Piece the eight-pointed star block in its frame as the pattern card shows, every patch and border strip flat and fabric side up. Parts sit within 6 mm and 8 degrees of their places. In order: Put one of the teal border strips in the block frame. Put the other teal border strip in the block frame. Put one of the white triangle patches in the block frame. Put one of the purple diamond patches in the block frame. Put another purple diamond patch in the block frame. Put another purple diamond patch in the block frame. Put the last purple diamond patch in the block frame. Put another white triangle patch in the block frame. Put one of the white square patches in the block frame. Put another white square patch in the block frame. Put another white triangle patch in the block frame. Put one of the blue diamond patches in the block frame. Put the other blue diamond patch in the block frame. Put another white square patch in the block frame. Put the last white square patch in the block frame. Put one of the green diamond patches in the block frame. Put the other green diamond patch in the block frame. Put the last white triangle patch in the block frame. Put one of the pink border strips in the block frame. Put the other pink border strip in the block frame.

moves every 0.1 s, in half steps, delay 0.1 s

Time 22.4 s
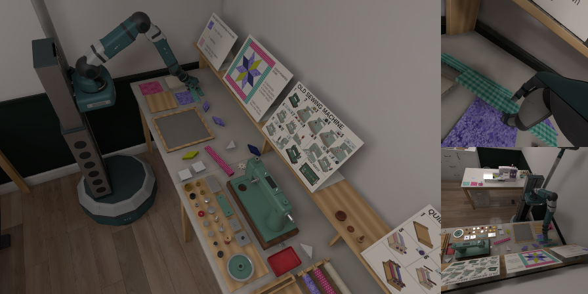C549 R475794628496599515595499530014t515526624i516569625m506544567e416664589

R491502414500514500500
R491502416498514501500
R491500414498514501500
R491502414498516501500
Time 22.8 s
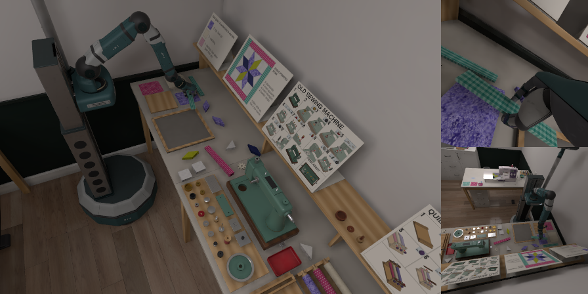C549 R473795611497599516598499520014t515526624i516569625m506544567e418661581

R491504414500516500500
R491504414500518500500
R488502413500518500500
R488500413498518501500
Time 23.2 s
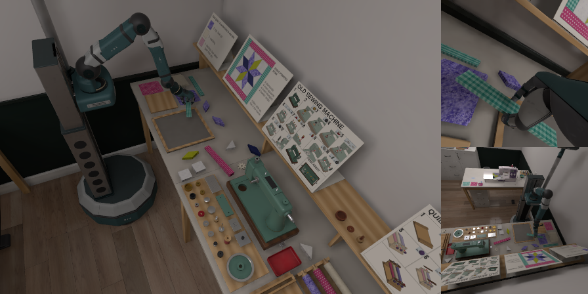C549 R470795593499599516600499507014t515526624i516569625m506544567e419659573

R488498413498518501500
R488498413500518500500
R486500414500520500500
R487498412500520500500
